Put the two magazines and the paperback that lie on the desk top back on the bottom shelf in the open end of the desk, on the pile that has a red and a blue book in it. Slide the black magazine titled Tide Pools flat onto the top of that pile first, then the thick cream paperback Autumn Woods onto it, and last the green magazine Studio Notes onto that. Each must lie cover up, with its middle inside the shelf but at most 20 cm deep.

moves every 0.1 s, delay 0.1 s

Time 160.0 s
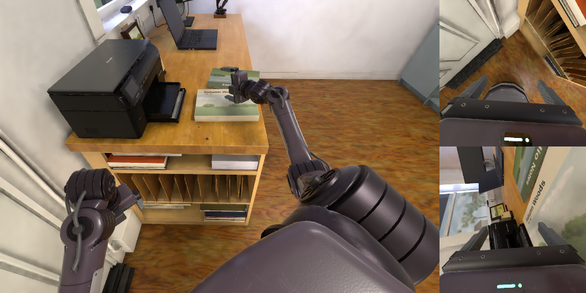C546 R505609449444526579516596479110e555606321 L428640312488598512572501569110e440622222 E456546

R501513498
R501520499
R501521499
R500516487
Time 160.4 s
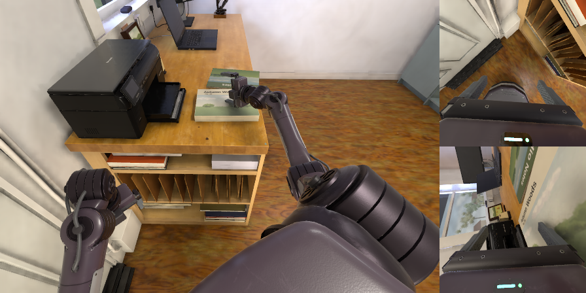C546 R505615449444525579515597480109e555607320 L428640312488598512572500569110e440622223 E456546

R499516469
R497516452e510526461
R497516445e509525457
R496516445
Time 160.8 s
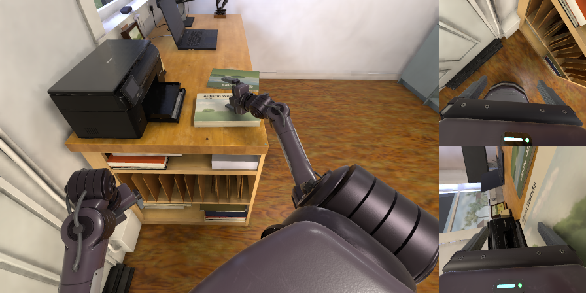C546 R505615432445522581514598483108e558616306 L428640312488598512572500569110e440622223 E456546

R495516447
R495516447
R495516447
R495516447
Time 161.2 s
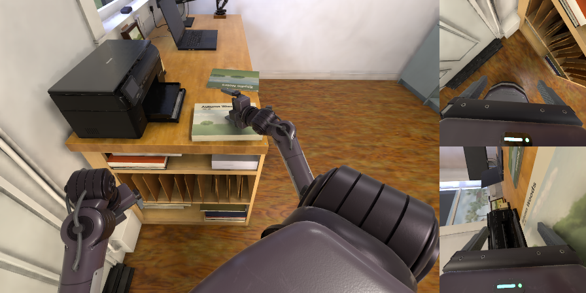C546 R504615414445522581514598483107e562622288 L428640312488598512572501569110e440622223 E456546

R495516447e504505457
R496516454e502503461
R497516465
R498507477
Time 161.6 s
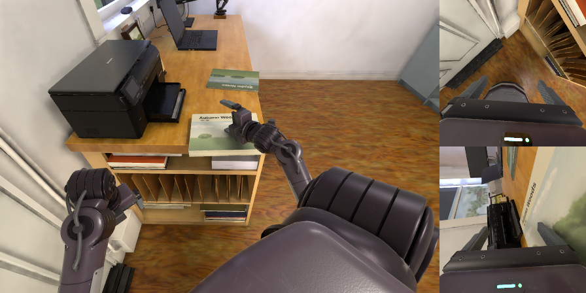C546 R503615397445521581514598484107e562624272 L428640313488598512572500569110e440622223 E456546

R498491485
R506484483496498499500
R519484474500499501500
R528494464502499502500
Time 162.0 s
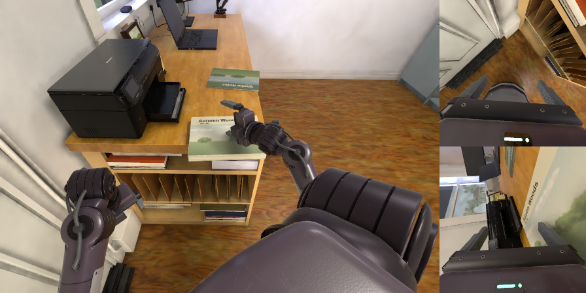C546 R508610386444524579514597481110e566622265 L428639312488598512572501569110e440622223 E456546

R531499461504499503500
R531501461504499503500e500486448
R531502461504499503500 L500500499
R530505463504500503475
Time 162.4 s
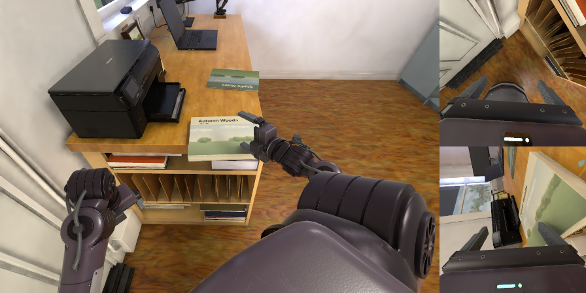C546 R520611372442518580511598486110e567615243 L428640312488598512572501569110e440622223 E456546

R528509466504500503500
R521518472505499504500
R512530481506499504500
R505540488507500504500e493497491
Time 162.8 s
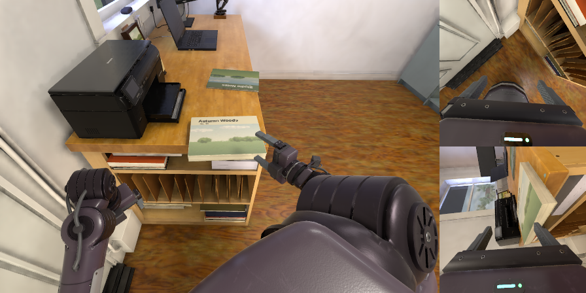C546 R529622359441507581505600495085e562609229 L428640312488598512572501569110e440622223 E456546

R502545491506500505500e501499499
R501536493504500504500
R500517496 L500499499
R500503498501500500500
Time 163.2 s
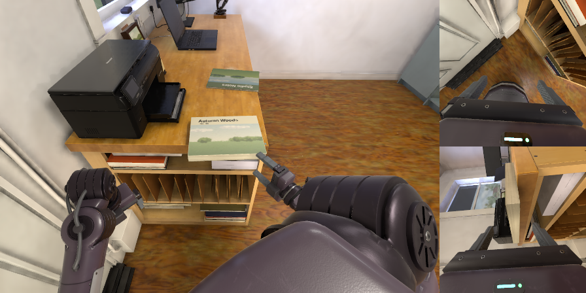C546 R530634357441500581500600500085e562609228 L428640312488598512572501569110e440622223 E456546

R500499499
hold
R496499505500500500471
R489499514
